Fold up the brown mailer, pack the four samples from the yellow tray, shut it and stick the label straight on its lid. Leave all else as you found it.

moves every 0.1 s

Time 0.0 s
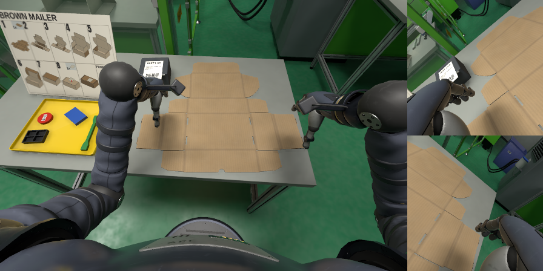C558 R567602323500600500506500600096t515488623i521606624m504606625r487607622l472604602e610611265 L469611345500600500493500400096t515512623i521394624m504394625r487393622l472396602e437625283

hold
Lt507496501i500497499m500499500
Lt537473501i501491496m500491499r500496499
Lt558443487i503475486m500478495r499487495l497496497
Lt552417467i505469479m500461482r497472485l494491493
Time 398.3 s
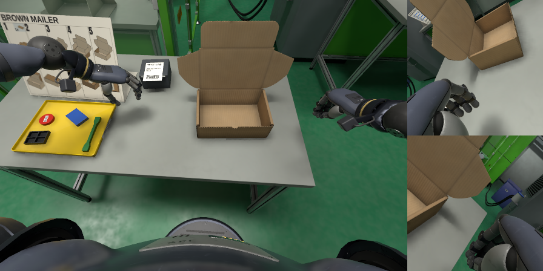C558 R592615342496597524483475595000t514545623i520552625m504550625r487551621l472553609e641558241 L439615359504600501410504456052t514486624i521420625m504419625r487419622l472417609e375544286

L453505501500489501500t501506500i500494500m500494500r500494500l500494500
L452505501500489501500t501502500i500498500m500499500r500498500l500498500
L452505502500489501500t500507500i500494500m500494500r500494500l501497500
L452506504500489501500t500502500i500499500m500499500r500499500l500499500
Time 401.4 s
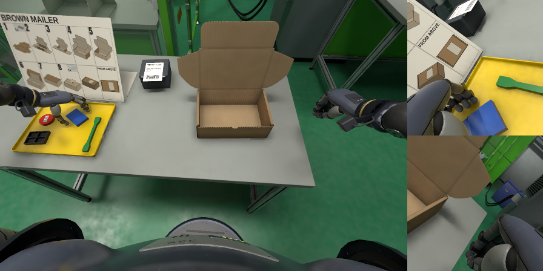C558 R592615342497597524483475595000t514545623i520552625m504550625r487551621l472553609e641559241 L378643363501600500439500421070t515495624i521411625m504410625r488410622l472408608e371557278

hold
hold
hold
L500502501
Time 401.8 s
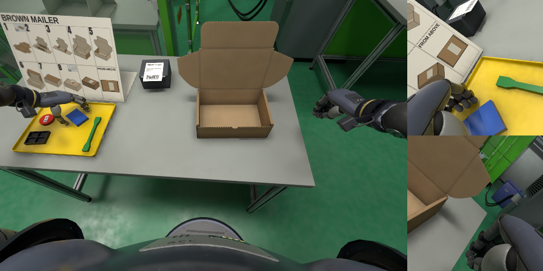C558 R592615342497597524483475595000t514545623i520552625m504550625r487551621l472553609e641559241 L378643363500600500439500421070t515496624i521411625m504410625r488410622l472408608e370557278

L500503500
L500503500
L500503500
L500503500
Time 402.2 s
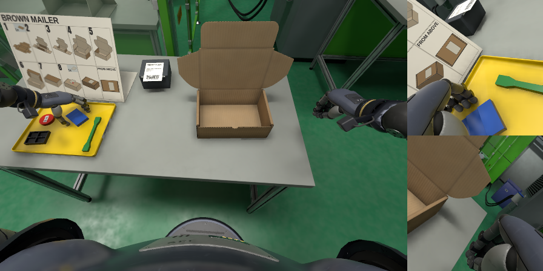C558 R592615342497597524483475595000t514545623i520552625m504550625r487551621l472553609e641559241 L378644363501600500439501421070t515496624i521411625m504411625r488410622l472408608e371558279

L500500500
hold
hold
hold
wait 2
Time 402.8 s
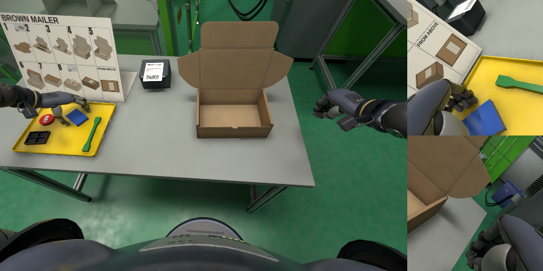C558 R592615342496597524483475595000t514545623i520552625m504550625r487551621l472553609e641559241 L378644363500600500439500421071t515496624i521411625m504411625r488410622l472408608e371557278

L503500498t500496500i500504500m500504500r500504500l500504501
L505500496499500501500t500495500i500503500m500501500r500506500l500506501
Lt500488500i500506500m500503500r500506500l500506501
L501500499t501481499i500509500m500505500r500505500l500505500
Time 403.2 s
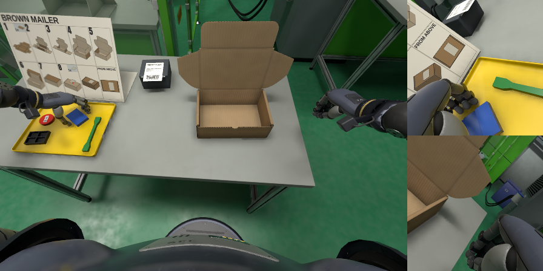C558 R592615342497597524483475595000t514545623i520552625m504550625r487551621l472553609e641559241 L379644362500600499439499421063t515491624i521414625m504412625r488415622l473414609e370557278

Lt501479498i500512500m500507500r500505500l500504500
Lt501482497i500512499m500509499r500506500l500505500
Lt501485497i500513498m500509499r500508500l500507500
Lt501485497i500514498m500508499r500503499l500506500
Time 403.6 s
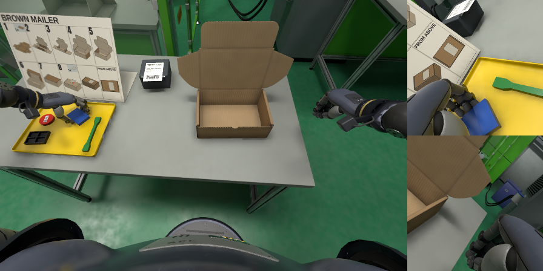C558 R592615342497597524483475595000t514545623i520552625m504550625r487551621l472553609e641559241 L379644362500600499439499421046t516480624i521419625m504419625r488420622l473420609e370557278

Lt501484496i500514498r500502499l500505500
Lt501482496r500502499
Lm500505500r500501500
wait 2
L500497499
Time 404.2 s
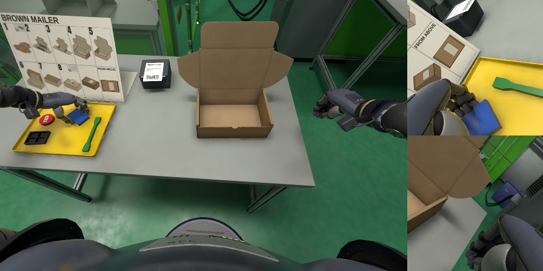C558 R592615342497597524483475595000t514545623i520552625m504550625r487551621l472553609e641559241 L379644362500600499439499421045t516481624i521421625m504421625r488421621l473425609e370557278

L500492499
L500486500t500482496i499512499r500503500
L500482500
L499476500
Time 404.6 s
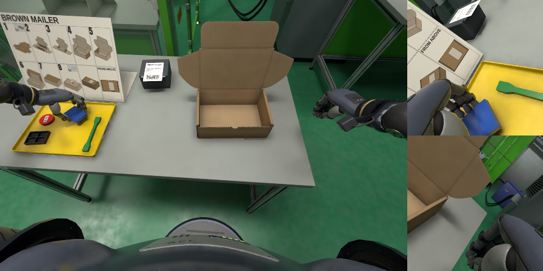C558 R592615342497597524483475595000t514545623i520552625m504550625r487551621l472553609e641559241 L379639362499600499439499421045t515480624i521421625m504420626r488422622l473425609e369555275

L500474500
L500483500
hold
hold
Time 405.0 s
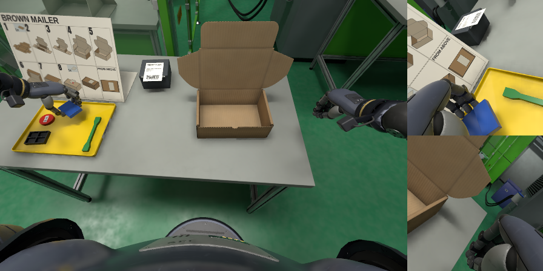C558 R592615342496597524483475595000t514545623i520552625m504550625r487551621l472553609e641559241 L379632362499600499439499421045t515480624i521421625m504420626r488423622l473425609e368553273

hold
L509493499500502500500
L519485497500505500500
L530478495500508500500
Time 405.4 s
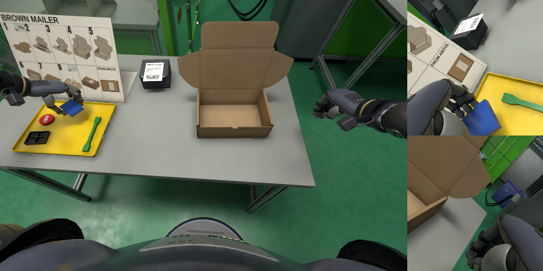C558 R592615342497597524483475595000t514545623i520552625m504550625r487551621l472553609e641559241 L383629361500600499436499423045t515480624i521421625m504420626r488423622l473425609e368552272

L539476493500511500500
L545479493500512500500
L548484494500512500500
L550488496500512499500
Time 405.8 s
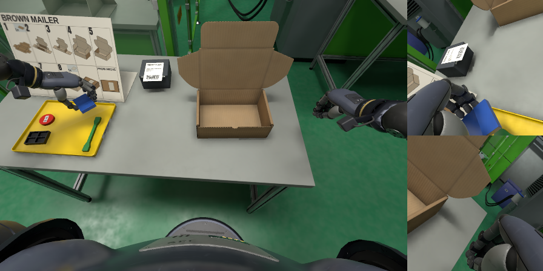C558 R592615342497597524483475595000t514545623i520552625m504550625r487551621l472553609e641559241 L402620359499600500424499435045t515480624i521421625m504420626r488423622l473425609e368550271

L551491496499511499500e506492515
L552494496499511500500
L551495495500511500500
L551496495500510500500
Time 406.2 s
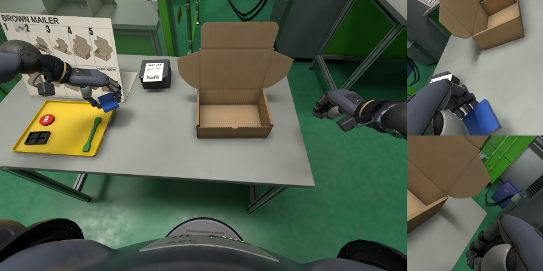C558 R592615342497597524483475595000t514545623i520552625m504550625r487551621l472553609e641559241 L424617357499600499414499449045t515480624i521421625m504420626r488423622l473425609e371548278

L551496496500510499500
L551497496500510499500e515492526
L551498495500510500500
L551497496500511500500
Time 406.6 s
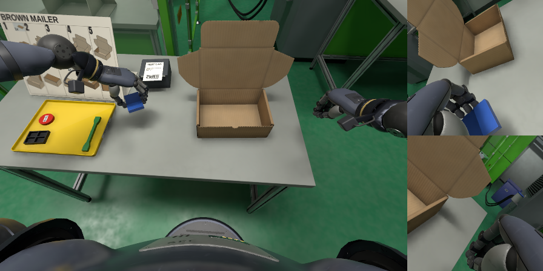C558 R592614342497597524483475595000t514545623i520552625m504550625r487551621l472553609e641558241 L447615355499600499407499463045t515480624i521421625m504420626r488423622l473425609e377544290

L551497496500511499500
L550498497500510499500
L549499497500509500500
L550498497501508500500
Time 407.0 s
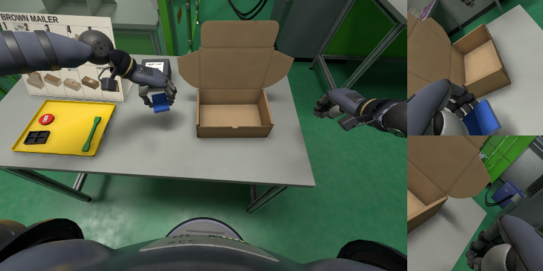C558 R592614342497597524483475595000t514545623i520552625m504550625r487551621l472553609e641558241 L469614353499600499402499478045t515480624i521421625m504420626r488423622l473425609e388542303

L551498497501506499500
L551499497500505499500
L551501498500505500500m501506498r500502500
L551501499500504500500
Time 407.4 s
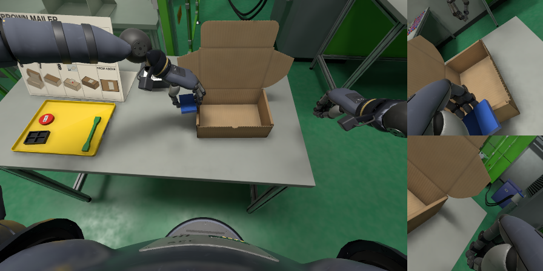C558 R592614342497597524483475595000t514545623i520552625m504550625r487551621l472553609e641558241 L492614352499600499401499487045t515480624i521421625m504421626r488423622l473425609e403540315

L551502499500504500500e542496522
L551502499501504499500
L551502498501504499500
L550503497500505500500
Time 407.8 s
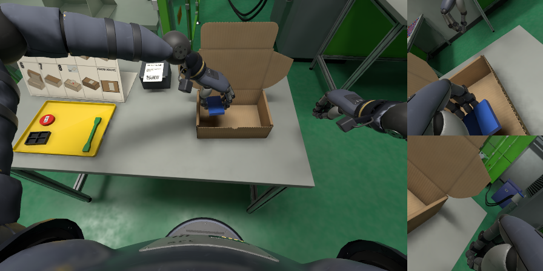C558 R592615342497597524483475595000t514545623i520552625m504550625r487551621l472553609e641559241 L514616352499600499400499493045t515480624i521421625m504421625r488423622l473425609e422541323

L550502498500505500500
L550504498500504499500
L548507498501503499500
L540519499501502500500
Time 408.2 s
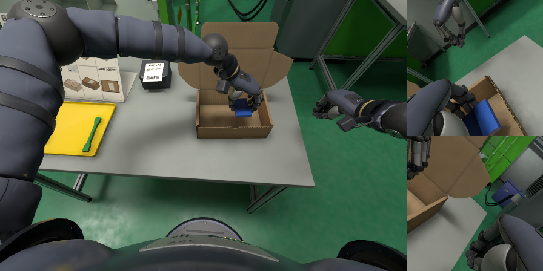C558 R592615342497597524483475595000t514545623i520552625m504550625r487551621l472553609e641559241 L536618351499600499400499500045t515480624i521421625m504421625r488423622l473425609e442545327

L529532500
L513543500
L501547501
L497540500
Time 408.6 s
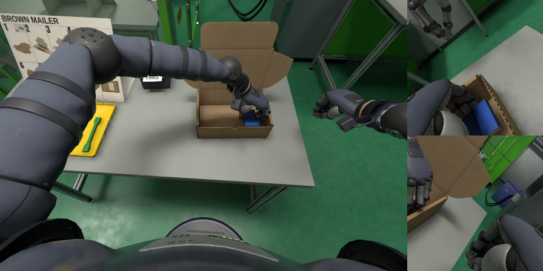C558 R592615342496597524483475595000t514545623i520552625m504550625r487551621l472553609e641559241 L544635351499600499400499500045t515480624i521421625m504421625r488423622l473425609e452557327

L498529499
L500515500
hold
hold
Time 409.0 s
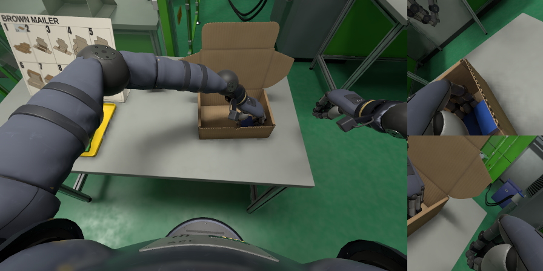C558 R592615342496597524483475595000t514545623i520552625m504550625r487551621l472553609e641559241 L544643351499600500400499500045t515480624i521421625m504421625r488423622l473425609e453562327

hold
hold
hold
L500500500500500499500
L501501500
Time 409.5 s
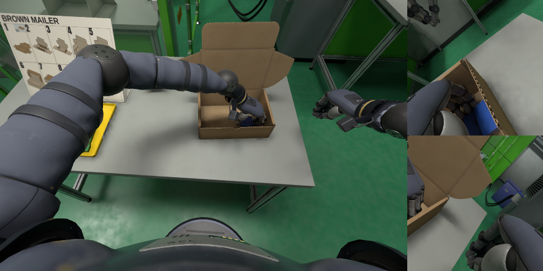C558 R592615342496597524483475595000t514545623i520552625m504550625r487551621l472553609e641559241 L544643351499600500400499500045t515480624i521421625m504421625r488423622l473425609e453562327

L502502499
L502502500
L500503500
L500502500
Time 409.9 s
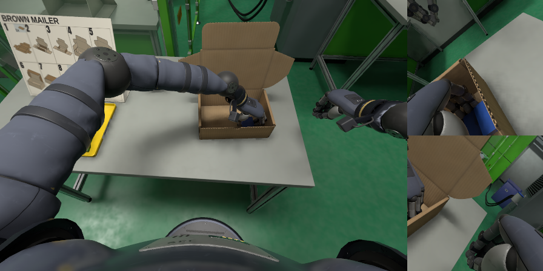C558 R592615342496597524483475595000t514545623i520552625m504550625r487551621l472553609e641559241 L544644351500600500400500500045t515480624i521421625m504421625r488423622l473425609e453563327

L500502500
L500503500
hold
L500499500
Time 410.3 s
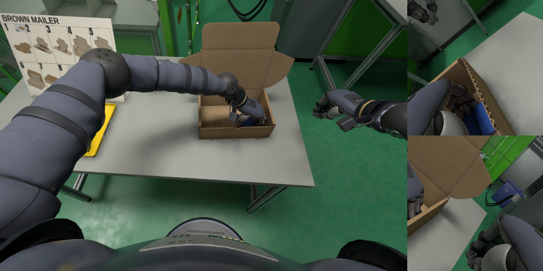C558 R592615342497597524483475595000t514545623i520552625m504550625r487551621l472553609e641559241 L545645351500600500400500500045t515481624i521421626m504421625r488423621l473425609e454564327

hold
hold
Lt502482497m500505499
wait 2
L499500500t501489498i500507499m500503499r500501500
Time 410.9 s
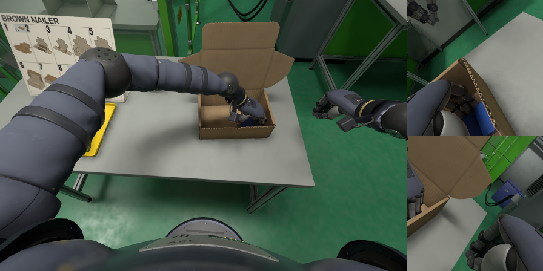C558 R592615342496597524483475595000t514545623i520552625m504550625r487551621l472553609e641559241 L544645351500600500400500500045t516481624i521421626m504421625r488423622l473425609e454563327

L498500500t500498500i500501500m500501500r500501500
Lt500501500i500499500m500499500r500499500l500499500
Lt500502500i500498500m500497500r500497500l500497500
Lt500503500i500496500m500496500r500495500l500495500
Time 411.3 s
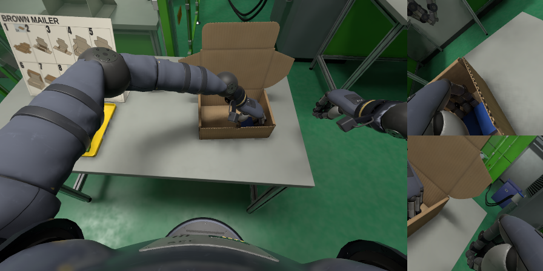C558 R592615342496597524483475595000t514545623i520552625m504550625r487551621l472553609e641559241 L544645351500600500400500500050t516483624i521419626m504419625r488422621l473423609e453563327

Lt500504500i500496500m500496500r500495500l500495500
Lm500499500
L500498500t500504500i500501500r500498500l500495500
L500489500m500501500
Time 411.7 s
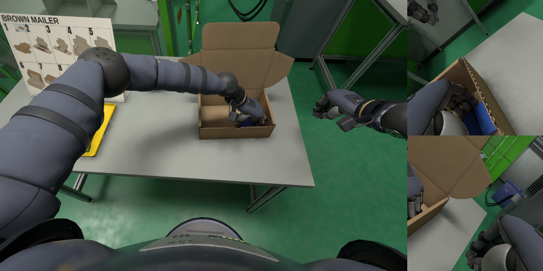C558 R592615342496597524483475595000t514545623i520552625m504550625r487551621l472553609e641559241 L544644351500600500400500500056t516487625i521416626m504417625r488417621l472417609e453563327

L499477500l500496500
L496463500
L493453500t499501500
L486452500500499498500
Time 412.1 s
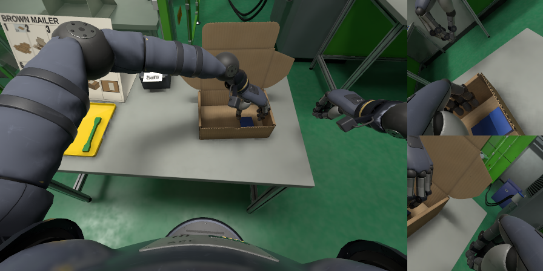C558 R592615342496597524483475595000t514545623i520552625m504550625r487551621l472553609e641559241 L542627351500600500400500500056t515489625i521417626m504417625r487417621l472414609e449552328

L478459499500498496500
L464471498500496494500
L452483496500495493500
L447490495500496494500
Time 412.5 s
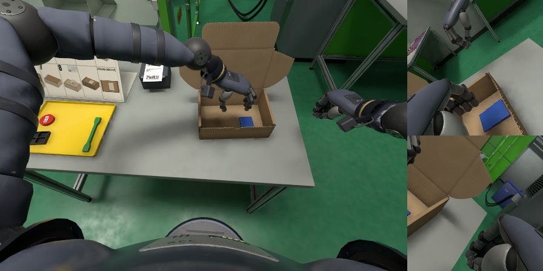C558 R592615342496597524483475595000t514545623i520552625m504550625r487551621l472553609e641559241 L525616350510600501401510494057t515489625i521417626m504417625r487417621l472414609e430543325

L448493496500496494500
L449495497500496494500
L449497496500496495500
L448498496500495495500
